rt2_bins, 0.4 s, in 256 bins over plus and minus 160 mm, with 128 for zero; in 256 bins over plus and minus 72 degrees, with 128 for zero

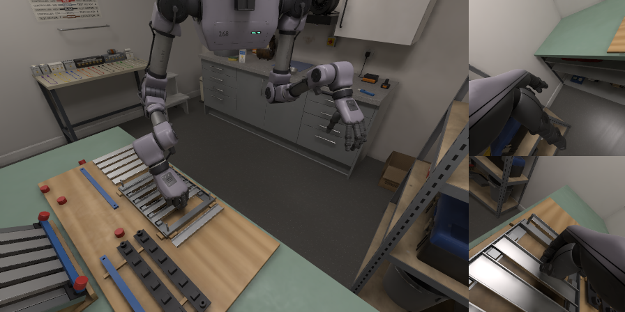R 374 -313 33, -1 -2 -100, 84 55 -2, 0, tips 15 39 124, 21 53 125, 5 52 126, -12 43 55, -28 40 51. L 410 260 214, 0 0 -100, -100 0 0, 96, tips 15 12 123, 26 -105 124, 5 -106 125, -16 -106 122, -40 -102 103. Base. Camera 933 -315 634, -76 27 -60, 32 95 2

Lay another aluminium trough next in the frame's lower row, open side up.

0 128 128 128 128 128 128 246 128 123 128 128 132 128 128 131 128 128 128 128 128 128 128 128 128 128 128 128 128 0 128 128 128 128 128 128 128 128 128 128 128 128 128 128 128 128 128 128
